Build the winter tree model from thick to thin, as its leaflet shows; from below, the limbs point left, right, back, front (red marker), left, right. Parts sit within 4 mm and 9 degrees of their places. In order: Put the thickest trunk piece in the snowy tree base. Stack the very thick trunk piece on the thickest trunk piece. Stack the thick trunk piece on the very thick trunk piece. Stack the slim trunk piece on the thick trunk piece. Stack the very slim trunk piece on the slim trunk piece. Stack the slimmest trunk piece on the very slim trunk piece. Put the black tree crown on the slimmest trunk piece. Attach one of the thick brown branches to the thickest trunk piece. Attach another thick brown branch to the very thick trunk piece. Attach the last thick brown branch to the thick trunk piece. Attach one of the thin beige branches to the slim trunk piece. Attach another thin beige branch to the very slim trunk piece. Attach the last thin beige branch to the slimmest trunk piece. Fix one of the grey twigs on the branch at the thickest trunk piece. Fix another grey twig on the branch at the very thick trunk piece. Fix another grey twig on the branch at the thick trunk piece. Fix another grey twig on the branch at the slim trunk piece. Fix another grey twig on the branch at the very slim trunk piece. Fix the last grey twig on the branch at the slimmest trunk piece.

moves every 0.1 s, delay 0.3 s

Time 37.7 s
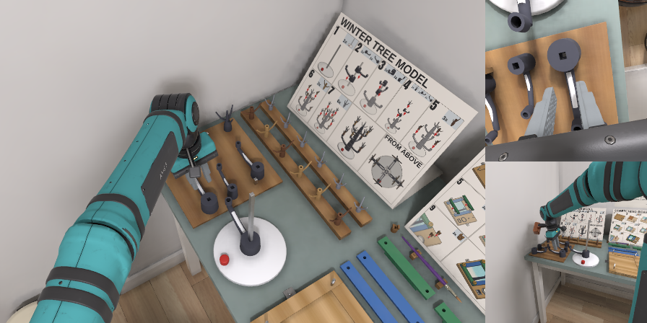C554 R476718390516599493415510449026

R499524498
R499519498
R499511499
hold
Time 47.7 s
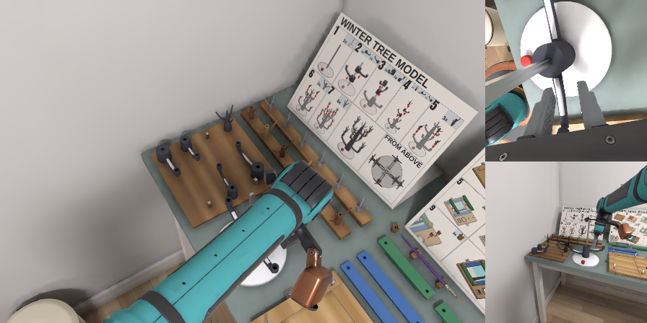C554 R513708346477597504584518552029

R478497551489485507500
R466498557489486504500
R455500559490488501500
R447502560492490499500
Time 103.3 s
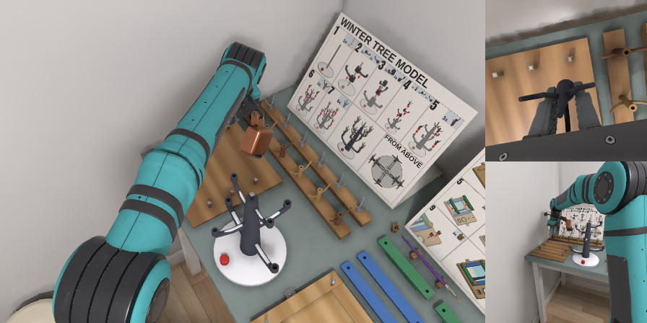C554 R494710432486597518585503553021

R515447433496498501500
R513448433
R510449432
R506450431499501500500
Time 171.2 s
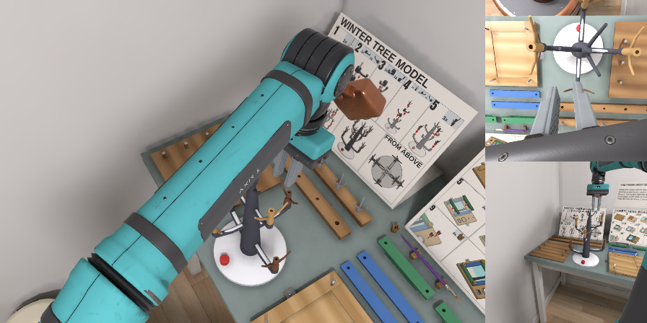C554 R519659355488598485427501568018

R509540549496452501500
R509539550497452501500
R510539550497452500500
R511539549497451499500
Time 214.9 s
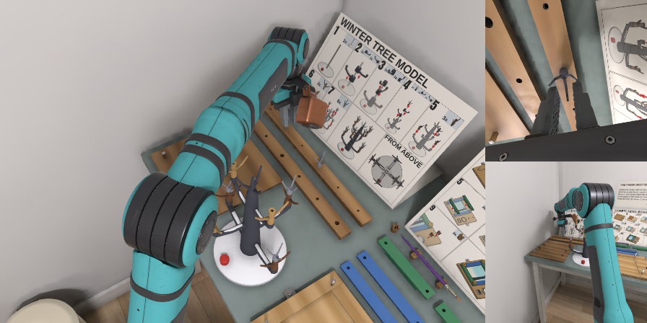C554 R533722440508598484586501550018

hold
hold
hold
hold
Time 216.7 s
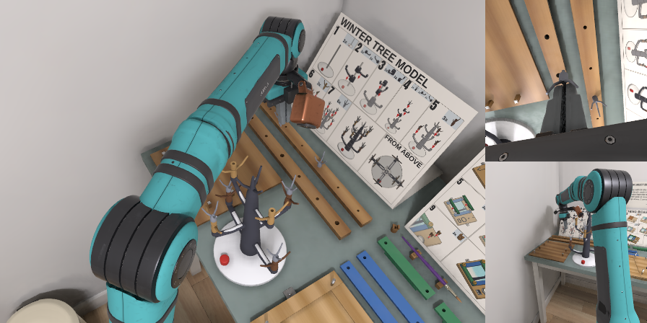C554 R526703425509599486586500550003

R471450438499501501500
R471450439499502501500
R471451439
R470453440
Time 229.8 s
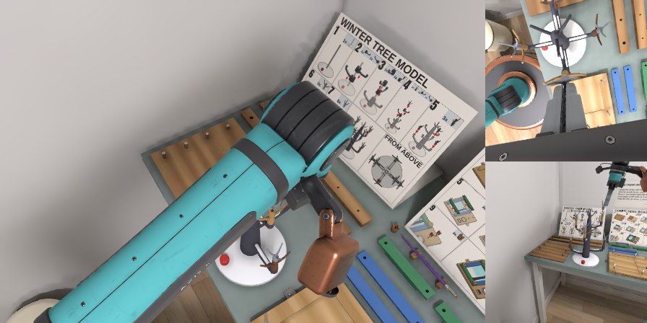C554 R514649336493598517588498548003

hold
R500501499499500500500
hold
hold
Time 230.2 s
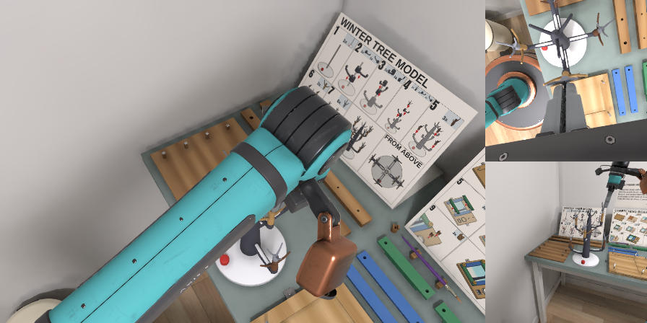C554 R514651336493598517588498548003

R500498498499500500500
R500496497498500500500
R500495496497500500500
R500495496497500500500
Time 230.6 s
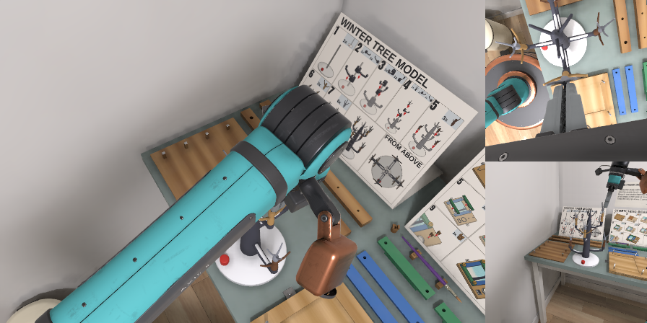C554 R514651336493598516588498548003

R500496496497500500500
hold
hold
R500499499
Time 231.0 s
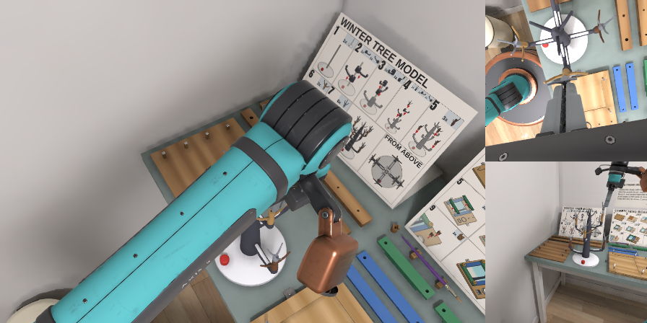C554 R514650335493599513588499548003

hold
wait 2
R500500499501501500500
R500502499
R500504500
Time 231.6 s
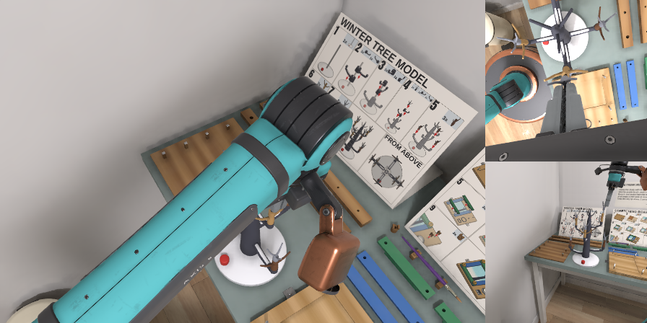C554 R514650335493599512588500548003

R500505500
R499506500
R499506499
R499506499
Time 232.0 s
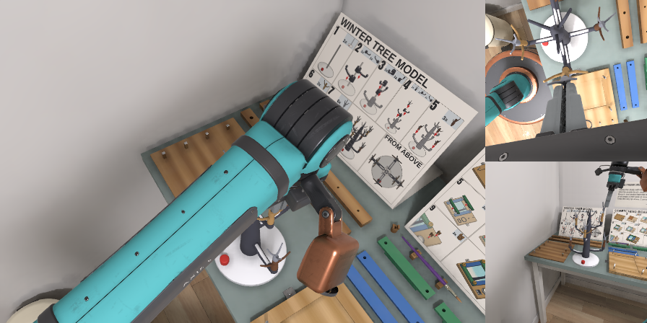C554 R514650335493599512588500547003

R500504498
hold
hold
hold
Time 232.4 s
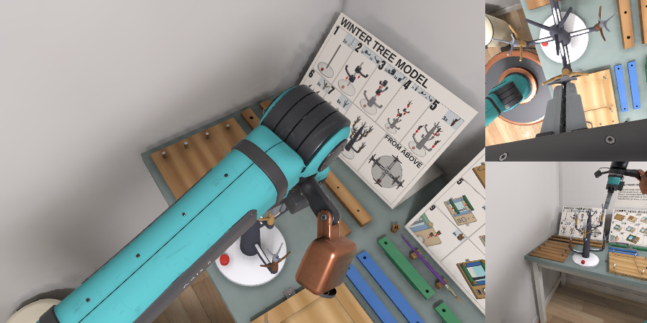C554 R514653335493599512588500547003

R499499499500500500515
hold
hold
R500499499
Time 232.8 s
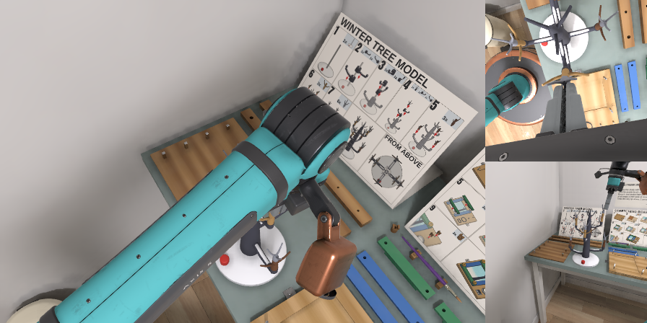C554 R514653335493599512588500547003

R500498499
R500489500
R500480500500501500540
R499474502500502500540
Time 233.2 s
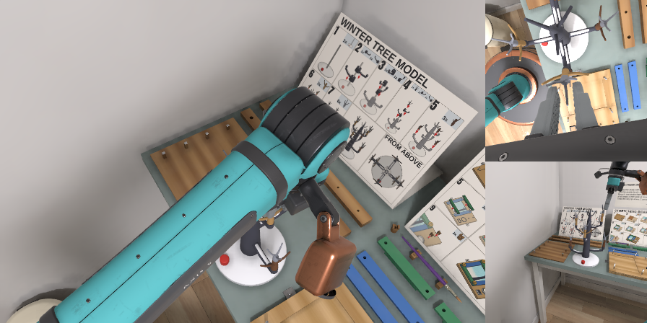C554 R514653335493599512588500547018

R497475506501505500540
R491477515503512501540
R485479525505521502540
R481478536507529502526
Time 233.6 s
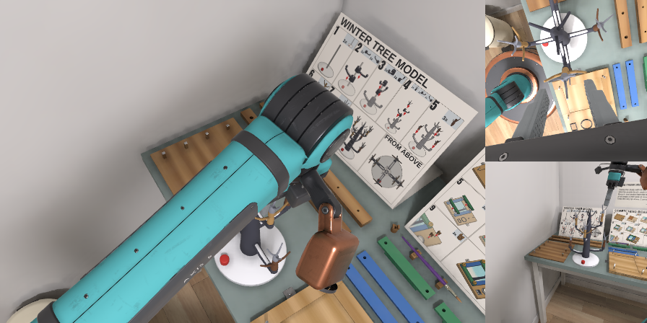C554 R514647335494599512589500546056

R479478542508534503500
R482481538508531502500
R486485529507524502500
R492491517505514501500
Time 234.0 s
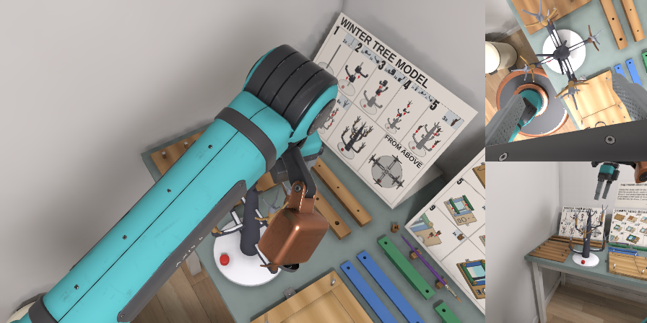C554 R510641344496598519597499524110

hold
R498498502
hold
R499498499500500500500
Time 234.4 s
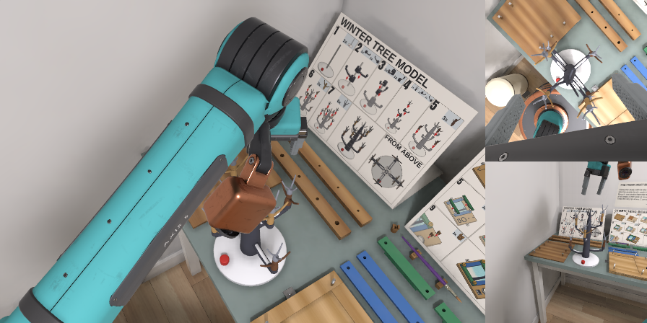C554 R506636353501597525600500498110

hold
hold
hold
hold
hold
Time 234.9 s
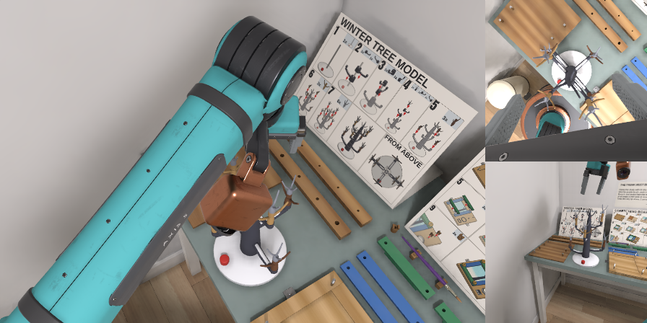C554 R505636354501597526600500497110

hold
hold
hold
hold
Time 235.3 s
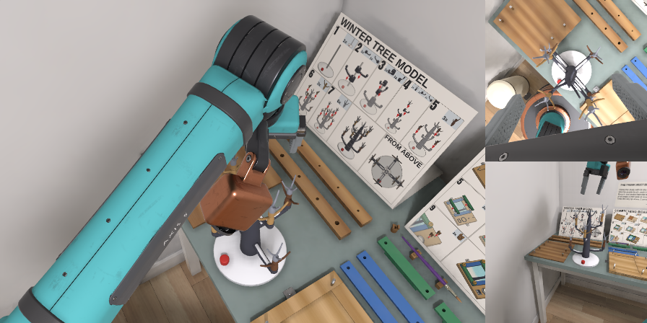C554 R505636354501597526600500497110

hold
hold
hold
hold
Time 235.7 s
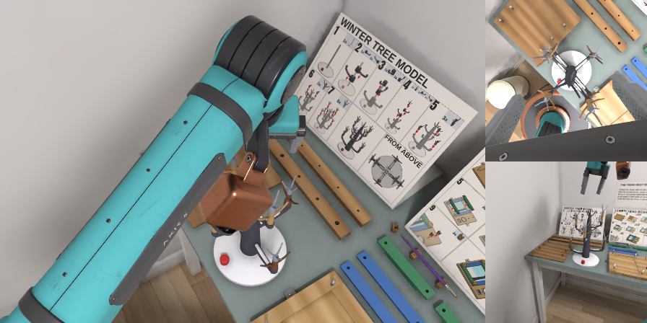C554 R505636354501597526600500497110

done
